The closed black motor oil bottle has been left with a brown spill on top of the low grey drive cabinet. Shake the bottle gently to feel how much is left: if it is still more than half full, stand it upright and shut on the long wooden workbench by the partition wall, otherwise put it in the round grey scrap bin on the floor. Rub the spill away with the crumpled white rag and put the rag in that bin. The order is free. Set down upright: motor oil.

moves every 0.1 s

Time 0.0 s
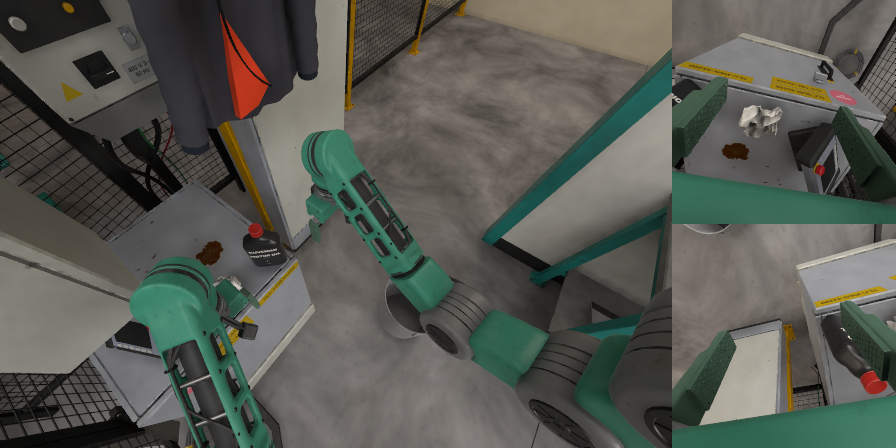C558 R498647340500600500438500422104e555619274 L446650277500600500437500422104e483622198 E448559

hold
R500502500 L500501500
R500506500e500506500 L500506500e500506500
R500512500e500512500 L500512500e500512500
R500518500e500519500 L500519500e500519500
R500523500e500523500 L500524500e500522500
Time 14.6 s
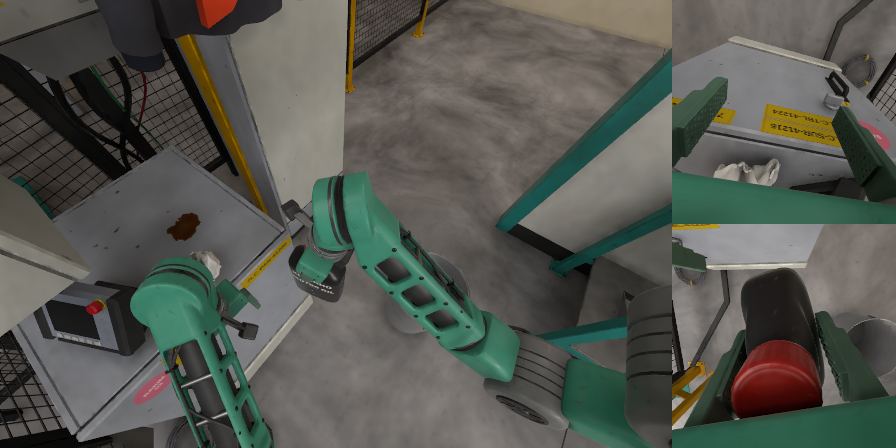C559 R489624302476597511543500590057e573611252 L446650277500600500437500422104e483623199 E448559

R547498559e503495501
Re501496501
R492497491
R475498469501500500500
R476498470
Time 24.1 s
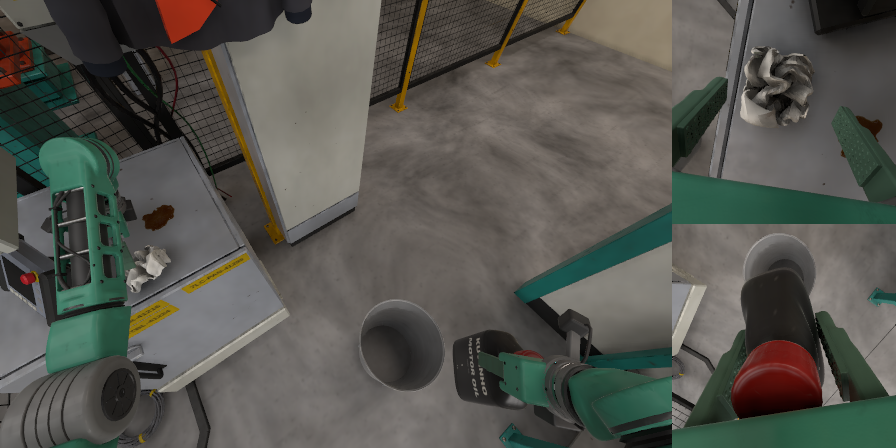C557 R572625260504597526599500484057e537612169 L373640323472594481443500583104e417602246 E523558

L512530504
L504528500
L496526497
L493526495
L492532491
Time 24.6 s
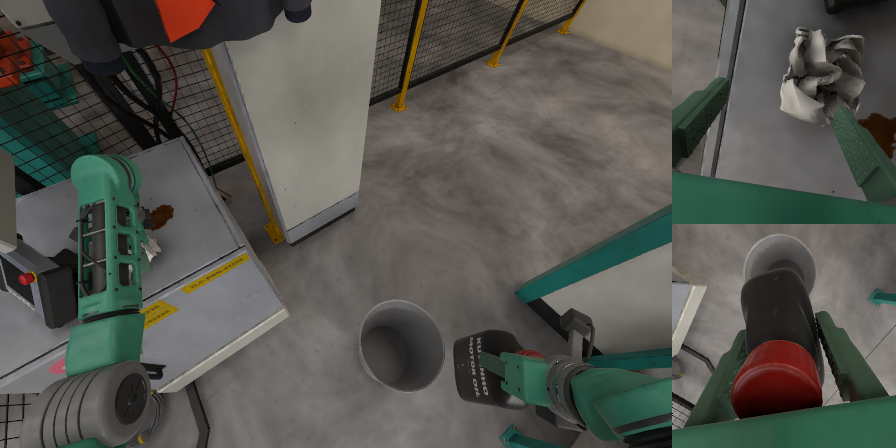C557 R572624260504596526599500484057e537611169 L376649324471594482444498583102e418607245 E523558

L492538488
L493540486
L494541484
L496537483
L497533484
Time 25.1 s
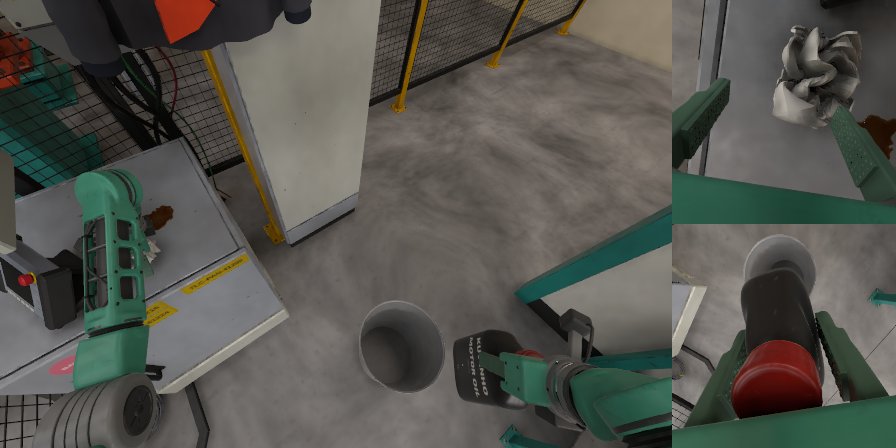C557 R572624260504596526599500484057e537611169 L373655324469594489445491583099e418612241 E523558

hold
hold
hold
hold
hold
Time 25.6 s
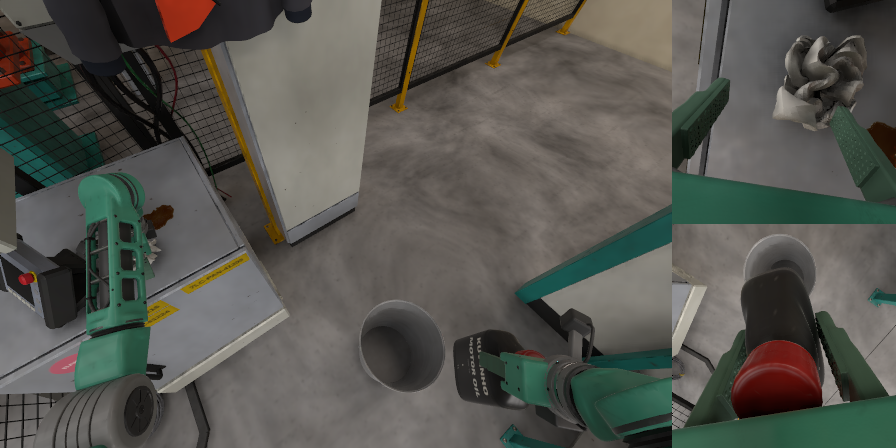C557 R572624260504596526599500484057e537611169 L372657323469594487445493583100e418613241 E523558

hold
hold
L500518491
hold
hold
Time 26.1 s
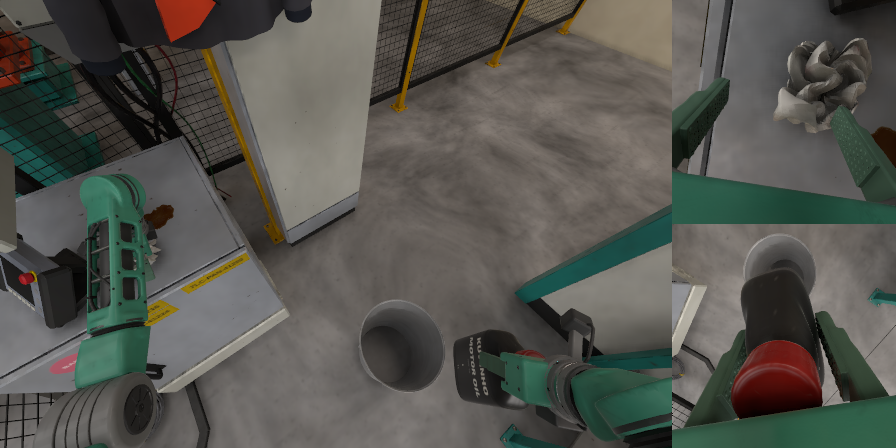C557 R572624260504597526599500484057e537611169 L372658322469594485444495583100e418613242 E523558

hold
L502509494
L505501496
L508488500
L510474504
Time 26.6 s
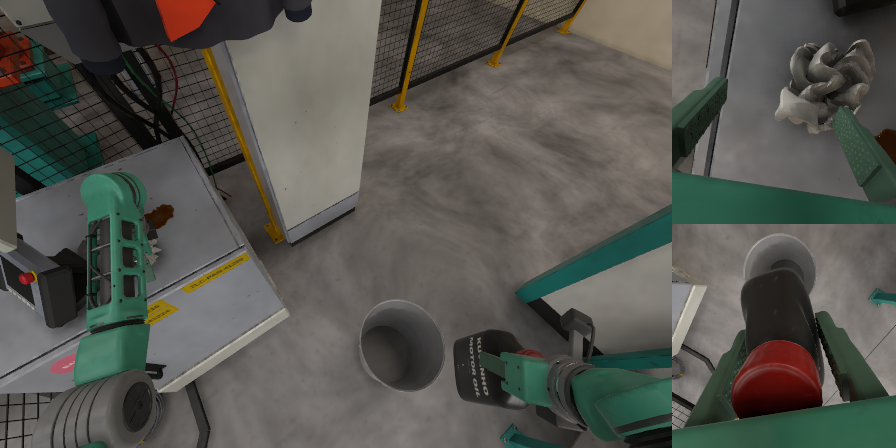C557 R571624260504597526599500484057e537611169 L373658322470594483444497583104e418611243 E523558

L506463507
L497459509
L483461510
L473465511
L473474509
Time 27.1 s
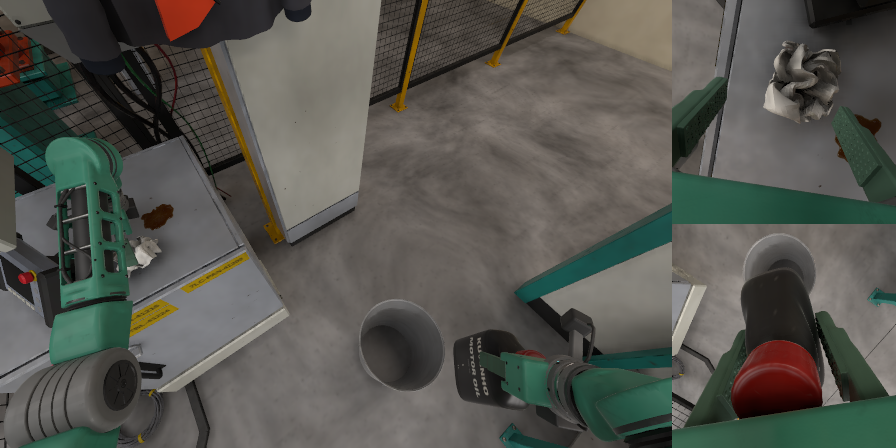C557 R572624260504597526599500484057e537611169 L369640326472594481444500583104e415601250 E523558

L480483506
L490493502
hold
hold
hold
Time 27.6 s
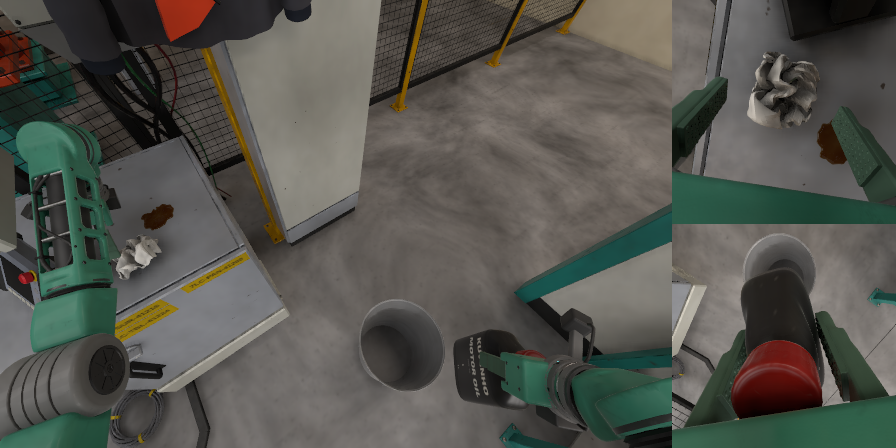C557 R572624260504597526599500484057e537611169 L364635327472594481443500582104e412598253 E523558

hold
L503506503500502500500
L506512506500504500500
L510522510500507500500
L511527511500508500500
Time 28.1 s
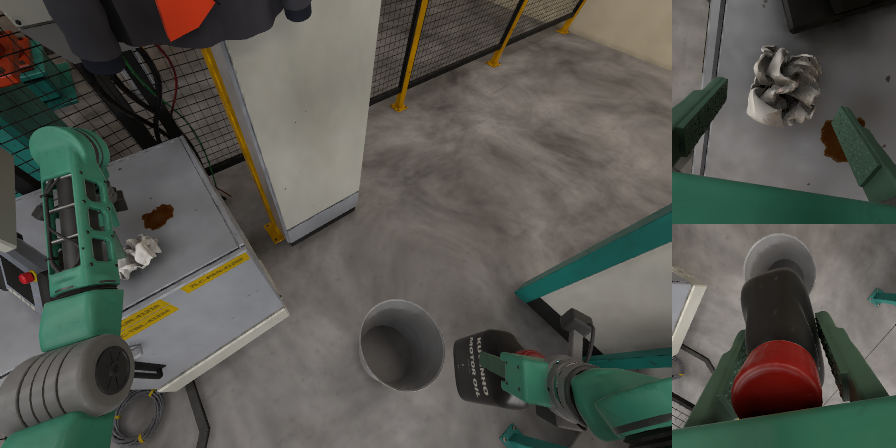C557 R572624260504597526599500484057e537611169 L365638329471594481446500584104e413600253 E523558

L507530508500507500500
L500528502
L495527498e500509494
L493527496e499508494
L492526496
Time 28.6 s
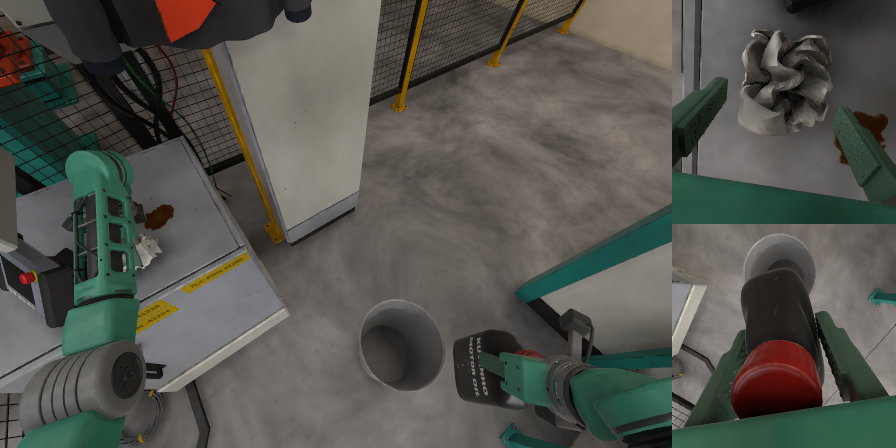C557 R572624260504597526599500483057e537611169 L366653330470594483453500588104e414606252 E523558

L492525496
L493522496
L495520496
L498514496
L499507498
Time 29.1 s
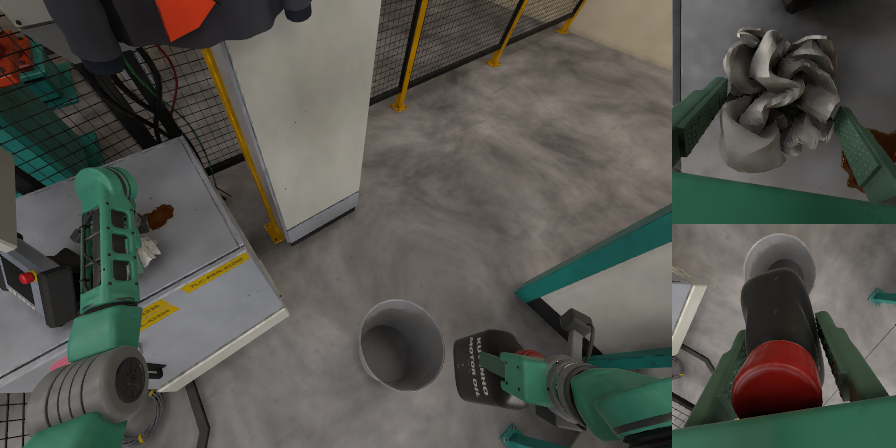C557 R572624260504597526599500484057e537611169 L363661329470594484453500588104e413610250 E523558

hold
hold
hold
hold
L501500501500500500460
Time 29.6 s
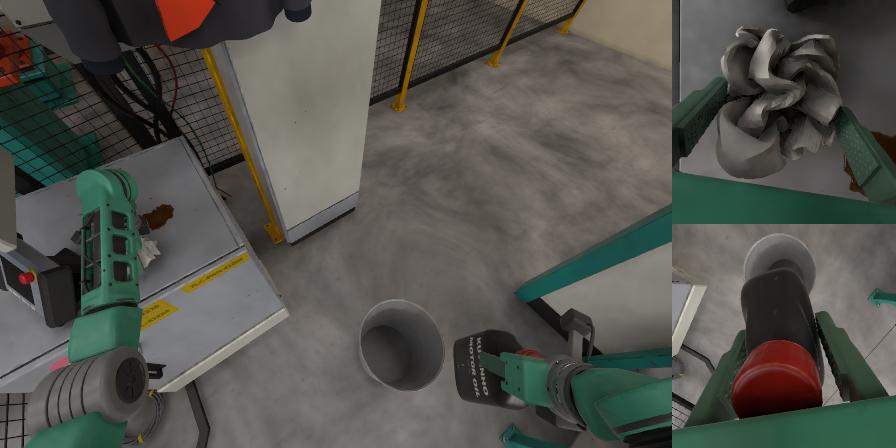C557 R572624260504597526599500484057e537611169 L363662329470594483453500588104e413610250 E523558

L501500501500500500490
L501500501500500500490
L500500500501500500490
L500500500501500500490
L500500500500500500490
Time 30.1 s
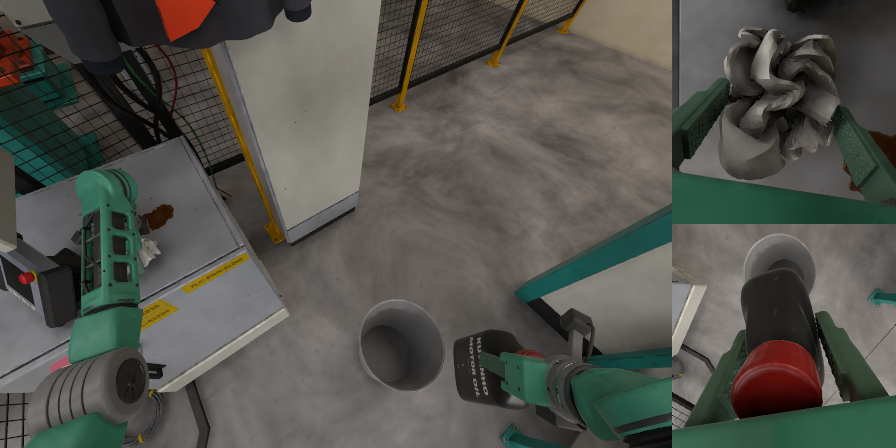C557 R572624260504597526599500484057e537611169 L363662329470594484453500588098e413610250 E523558

L499496503500501500490
L496490506500501500490
L493487511500507500490
L490490514500517500490
L490496516500526500490
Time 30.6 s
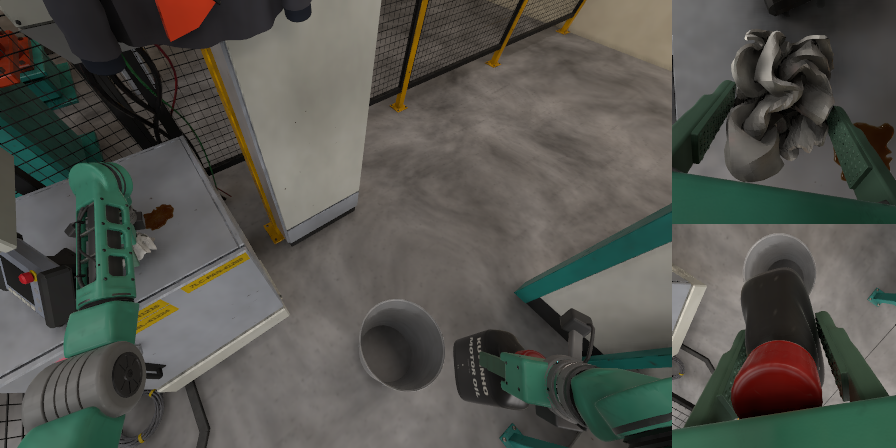C557 R572624260504597526599500484057e537611169 L361659332469594487461500592087e412608252 E523558

L490499516500530500490
L490500516500531500490
L490500516501531500490
L491500516501530500490
L492500516500530500490
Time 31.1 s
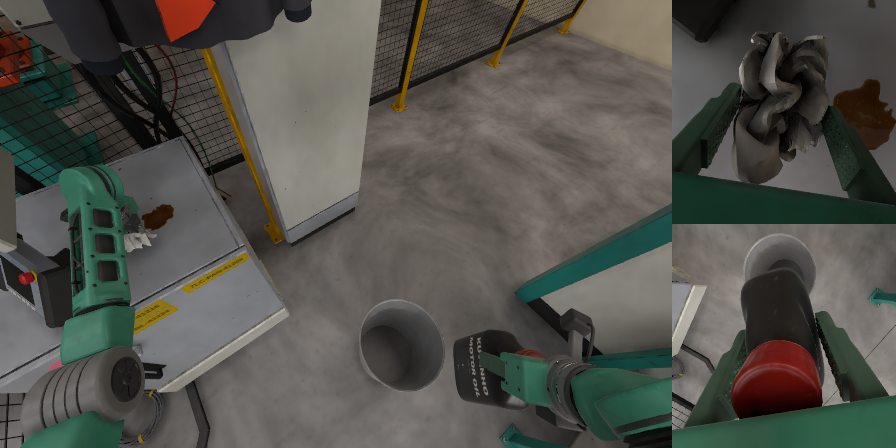C557 R572624260504597526599500484057e537611169 L356659339466594503510500600077e412610250 E523558

L492500517500530500490
L491499517501531500490
L491502517501530500490
L490505518501528500490
L489510518500521500490
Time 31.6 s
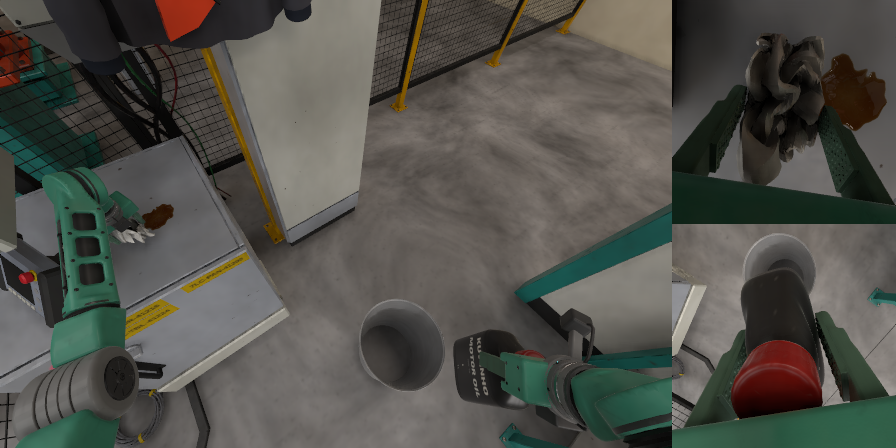C557 R572624260504597526599500484057e537611169 L352659347472594519555500583067e409610250 E523558

L489512517500512500490
L492512512500504500490
L497507506501500500490
L500503502501500500490
L501502499500500500490
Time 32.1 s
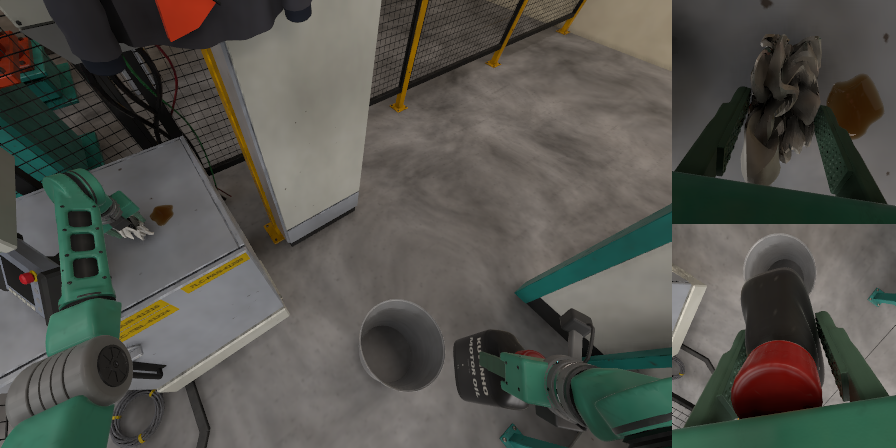C557 R572624260504597526599500484057e537611169 L348663352474594522564500577060e406609253 E523558

L501502499500500500490
L500502500
L496504501
L491507503
L489509511499500501493
